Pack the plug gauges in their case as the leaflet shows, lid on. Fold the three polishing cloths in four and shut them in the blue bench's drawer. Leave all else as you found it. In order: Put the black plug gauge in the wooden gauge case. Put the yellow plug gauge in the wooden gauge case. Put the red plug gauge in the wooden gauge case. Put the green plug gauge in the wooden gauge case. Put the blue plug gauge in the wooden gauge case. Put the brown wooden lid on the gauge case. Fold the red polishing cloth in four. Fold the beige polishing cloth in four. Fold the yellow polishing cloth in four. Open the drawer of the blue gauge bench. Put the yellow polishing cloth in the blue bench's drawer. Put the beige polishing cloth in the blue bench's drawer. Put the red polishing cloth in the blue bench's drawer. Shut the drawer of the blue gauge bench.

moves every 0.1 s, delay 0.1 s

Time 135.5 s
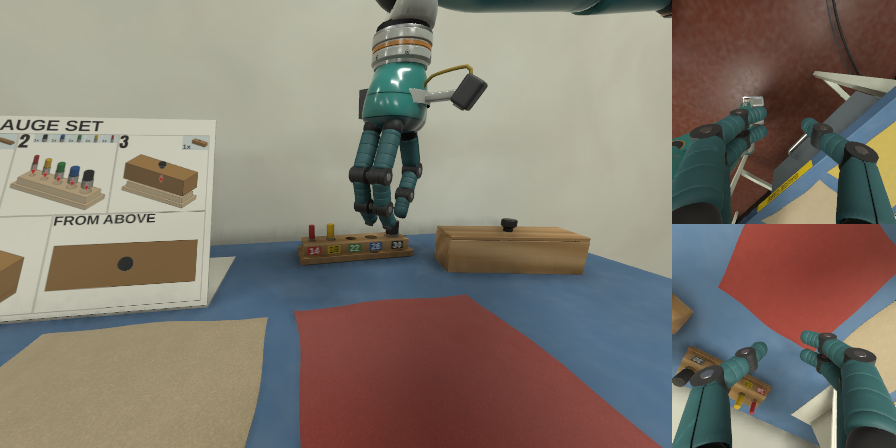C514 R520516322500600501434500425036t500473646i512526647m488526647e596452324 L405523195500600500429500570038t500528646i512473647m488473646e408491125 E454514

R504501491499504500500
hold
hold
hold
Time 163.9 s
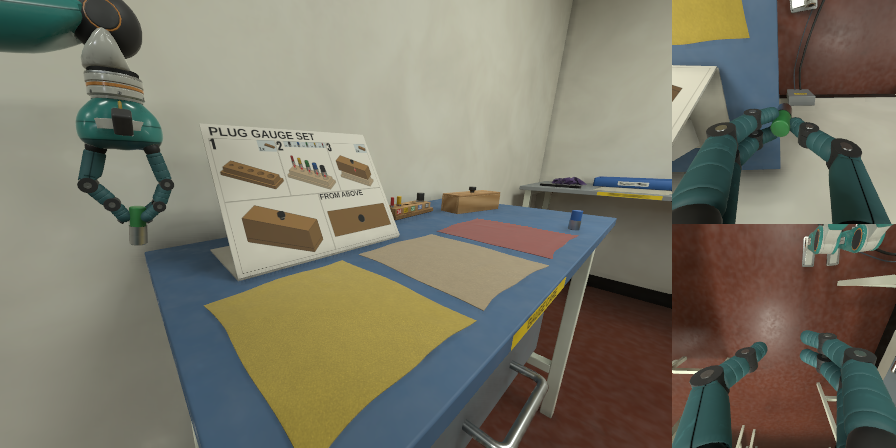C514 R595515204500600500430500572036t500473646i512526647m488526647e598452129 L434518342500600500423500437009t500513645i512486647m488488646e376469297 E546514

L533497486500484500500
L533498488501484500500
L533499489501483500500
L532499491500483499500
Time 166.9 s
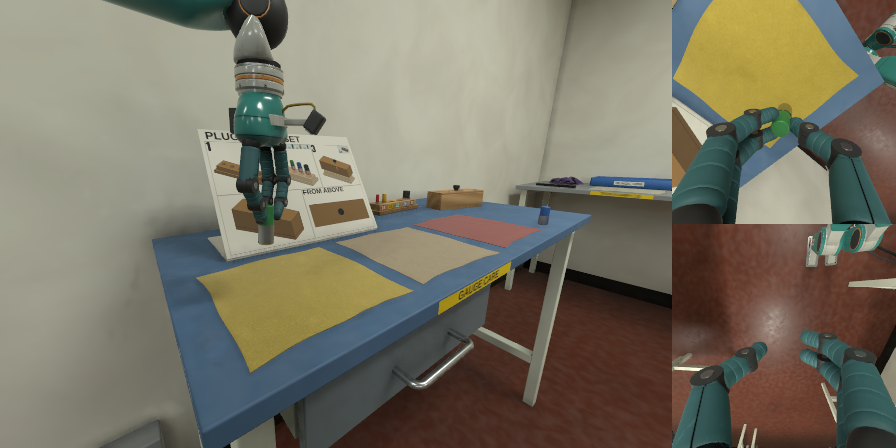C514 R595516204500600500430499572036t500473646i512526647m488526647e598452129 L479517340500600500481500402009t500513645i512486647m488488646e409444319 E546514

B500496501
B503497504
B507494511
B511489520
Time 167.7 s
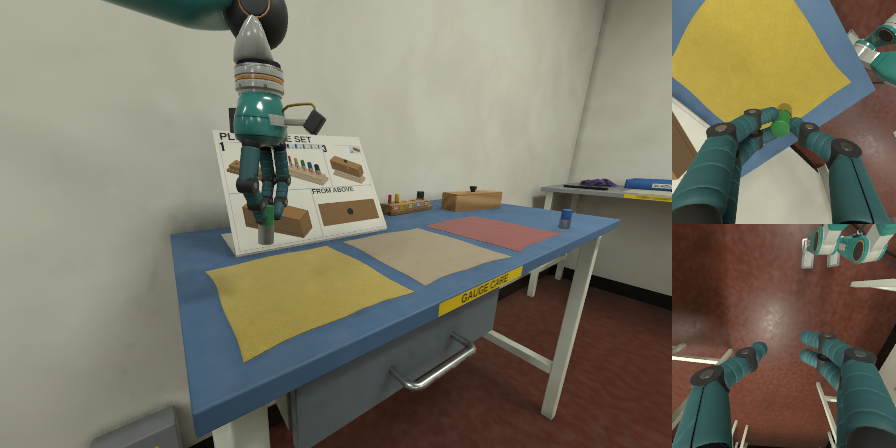C514 R595515204500600500430500572036t500473646i512526647m488526647e602452131 L480517340500600500481500402009t500513645i512486647m488488646e409445318 E546514

B531471552
B534469557
B535467560
B537466563
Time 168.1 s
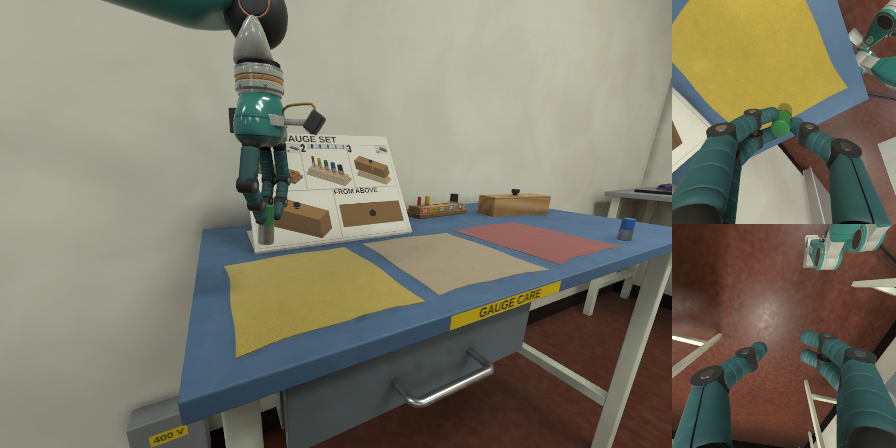C514 R595515204500600500430500572036t500473646i512526647m488526647e603452132 L479517340500600500481500402009t500513645i512486647m488488646e409445317 E546514

B538465564
B539465565
B538465564
B537466563
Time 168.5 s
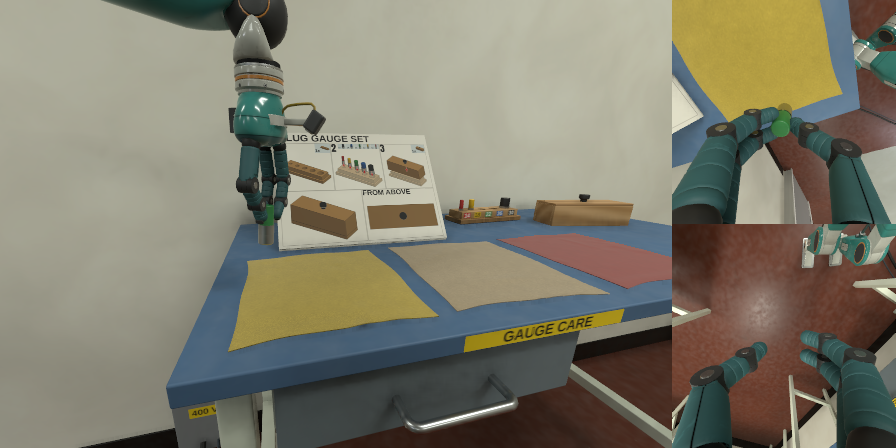C514 R595516204500600500430500572036t500473646i512526647m488526647e603452132 L479517340500600500481500402009t500513645i512486647m488488646e409445317 E546514

B536467561
B534468558
Lt500485493i500515493m500510496 B531471553
B528474548
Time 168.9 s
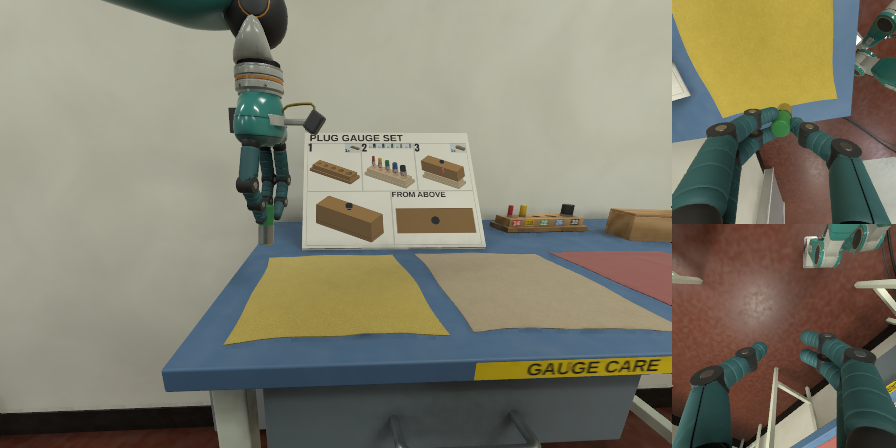C514 R595516204500600500430500572036t500473646i512526647m488526647e602452132 L479517340500600500481500402009t500513645i512486647m488488646e409444318 E546514

B524477542
B520480536
B517483529
B512487521
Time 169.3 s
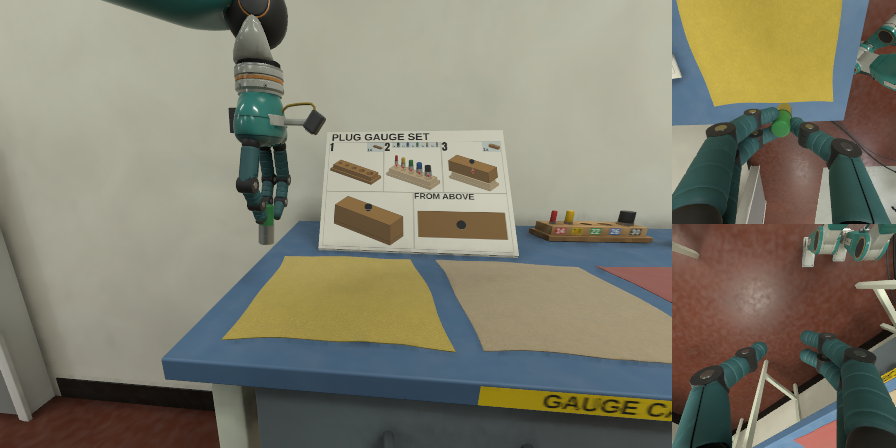C514 R595516204500600500430500572036t500473646i512526647m488526647e600452131 L479517340500600500481500402009t500513645i512487646m488488646e409444318 E546514

B508492513
B503497506
B502498502
B504495500
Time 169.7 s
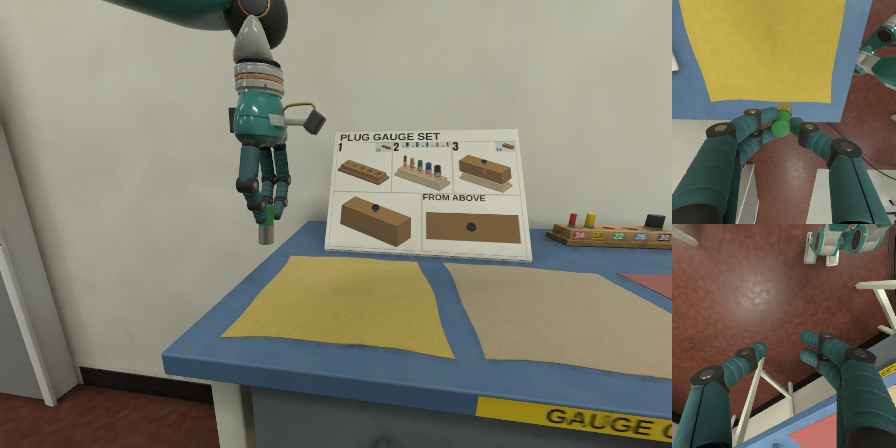C514 R595516204500600500430500572036t500473646i512526647m488526647e598452129 L479517340500600500481500402009t500513645i512487646m488488646e409444319 E546514

B508491500
L503500499500500501500 B512487501
L502500500 B516483501
B520479501
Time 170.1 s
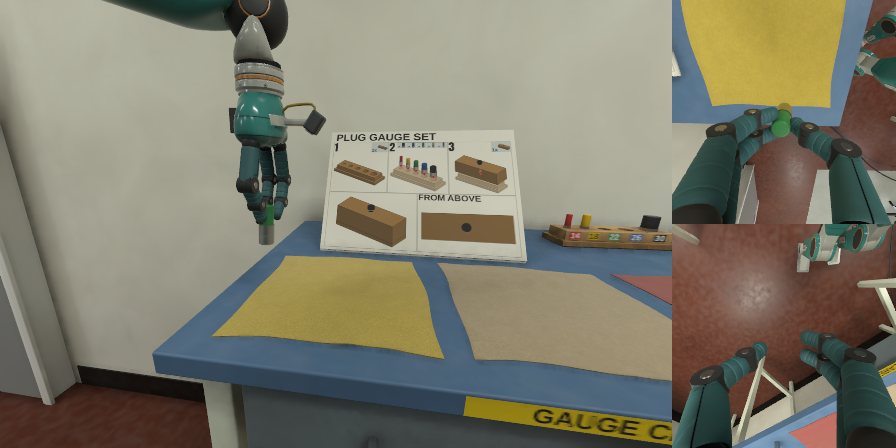C514 R595515204500600500430500572036t500473646i512526647m488526647e600452129 L480517340500600500481500402009t500513645i512487646m488488646e411444319 E546514

B523476502
B525473502
B527470502
B529468502
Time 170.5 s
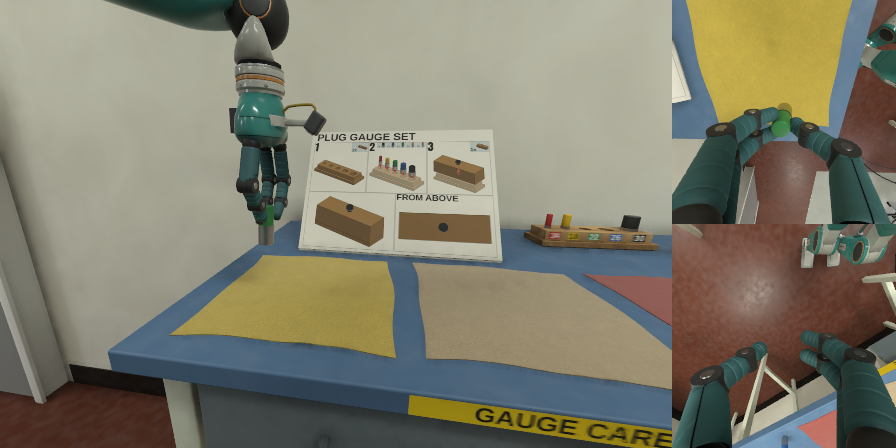C514 R595515204500600500430500572036t500473646i512526647m488526647e601452129 L479517340500600500481500402009t500513645i512487646m488488646e412444319 E546514

B531466502
B533465502
B534463502
B534462502
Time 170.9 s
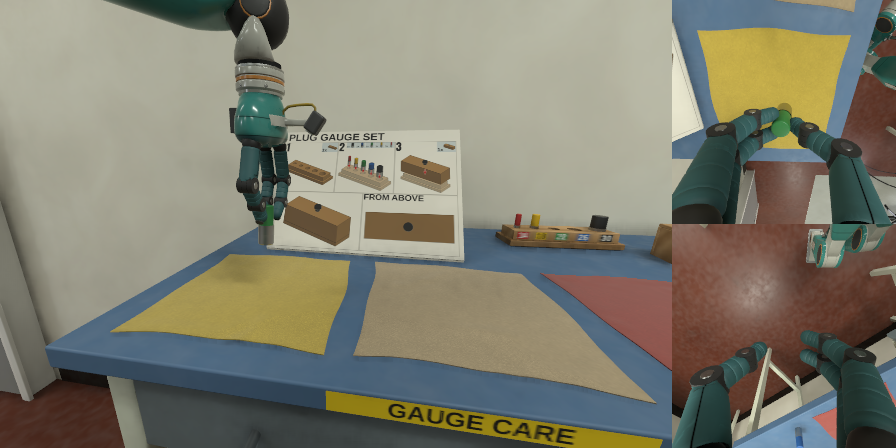C514 R595515204500600500430500572036t500473646i512526647m488526647e601452129 L479517340500600500481500402009t500513645i512487646m488488646e412444319 E546514

B535462502
B536462503
B535462503
B534463502
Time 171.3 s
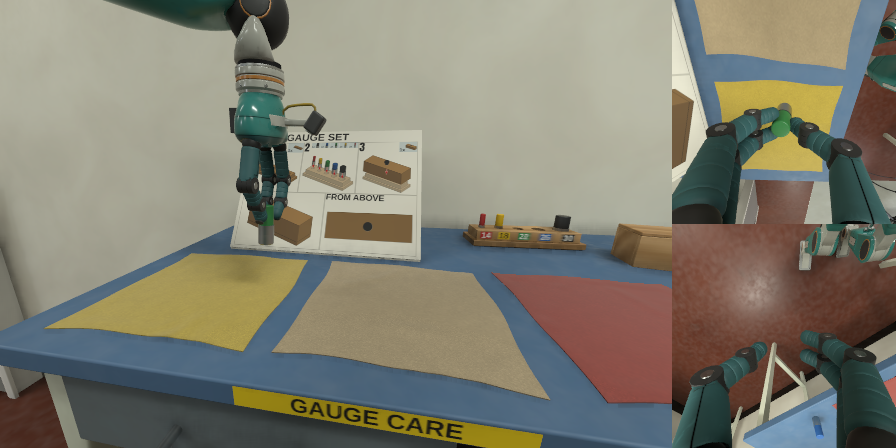C514 R595515204500600500430500572036t500473646i512526647m488526647e601452129 L479517340500600500481500402009t500513645i512487646m488488646e412444319 E546514

B533464502
B532466502
B530468502
B527470502
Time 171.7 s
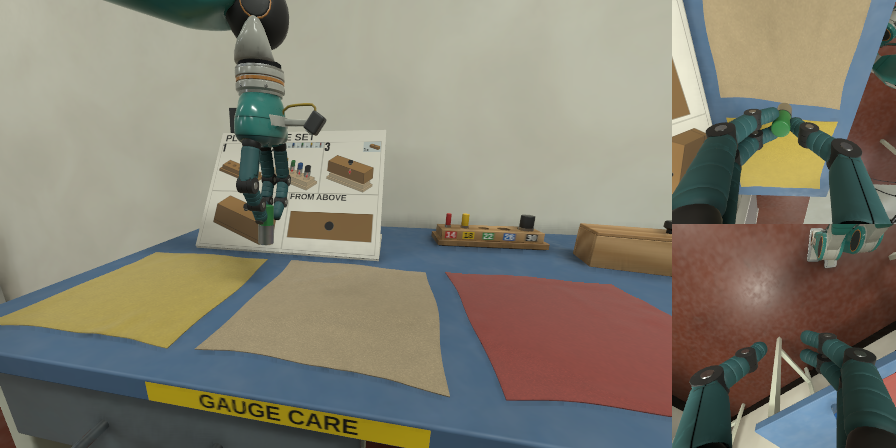C514 R595516204500600500430500572036t500473646i512526647m488526647e600452129 L479517340500600500481500402009t500513645i512487646m488488646e411444319 E546514

B525472502
L499499499 B522476501
B519479501
B516483501
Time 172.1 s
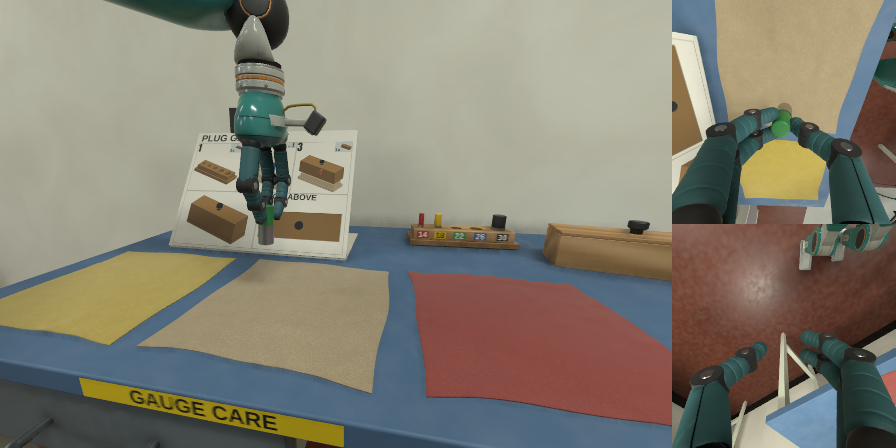C514 R595516204500600500430500572036t500473646i512526647m488526647e599452129 L479517340499600500481500402009t500513645i512487646m488488646e410444319 E546514

B513486501
B509490501
B505494501
B503497500
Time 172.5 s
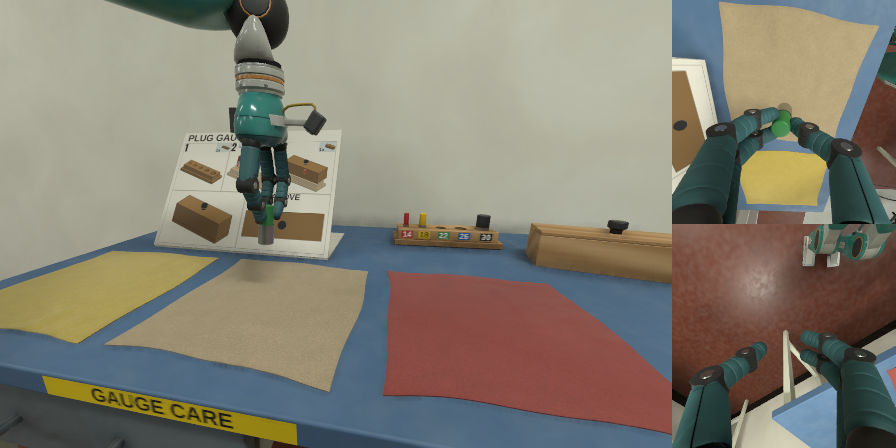C514 R595516204500600500430500572036t500473646i512526647m488526647e598452129 L479517340499600500481500402009t500513645i512487646m488488646e409444319 E546514

B507496500
B516491500
B527484499
B537478499
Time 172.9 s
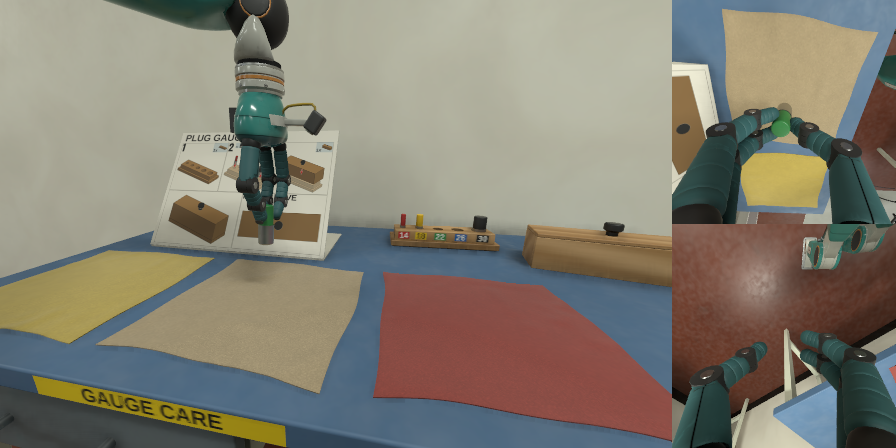C514 R595515204500600500430500572036t500473646i512526647m488526647e601452130 L480517340500600500481500402009t500513645i512487646m488488646e413444320 E546514

B546474499
B552471500
B554469499
B555468499
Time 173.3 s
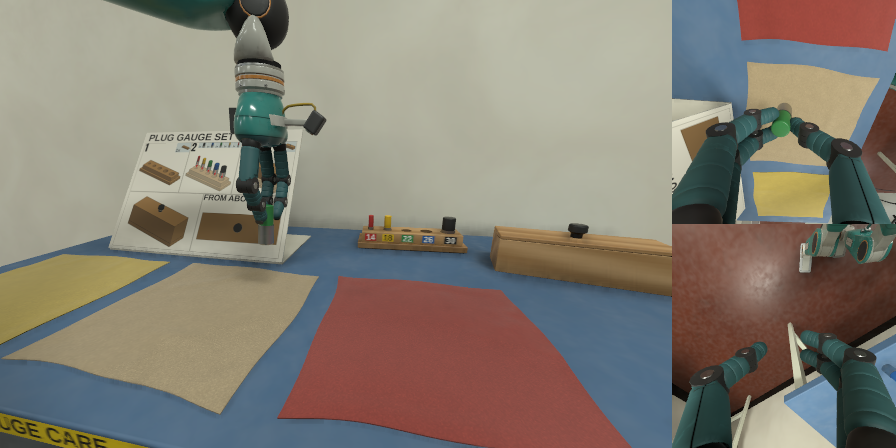C514 R595515204500600500430500572036t500473646i512526647m488526647e602452130 L479517340500600500481500402009t500513645i512487646m488488646e413444320 E546514

B554468499
B551470500
B546474500
B538478499
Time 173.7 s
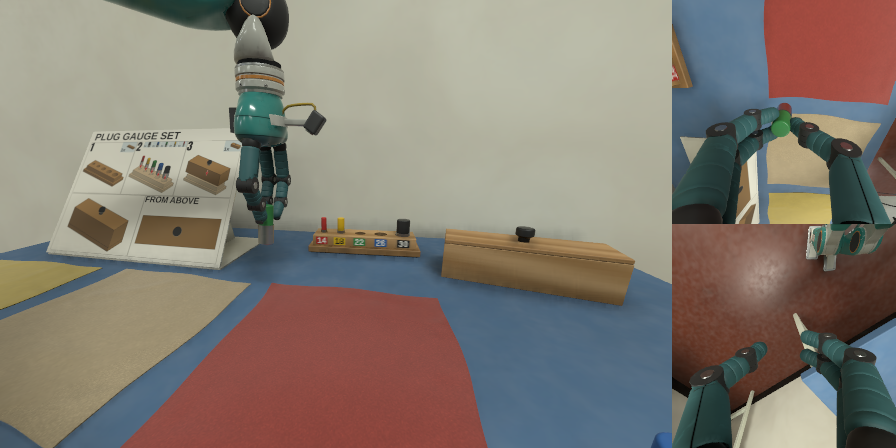C514 R595516204500600500430500572036t500473646i512526647m488526647e600452130 L479517340499600500481500402009t500513645i512487646m488488646e411444320 E546514

B528483499
B518489500
B508496500
hold
